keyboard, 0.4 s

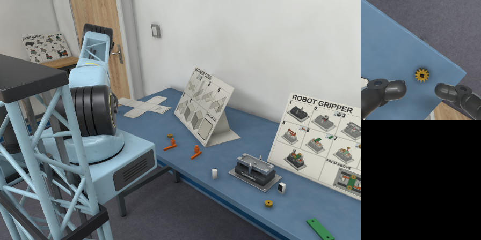R -488 665 1552, 1 100 0, -96 1 27, 38, tips 0 -32 158, 30 123 159, 0 30 160, -30 123 159. Base. Camera 717, -3 44 90, 100 6 0

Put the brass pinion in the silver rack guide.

> a1 w1
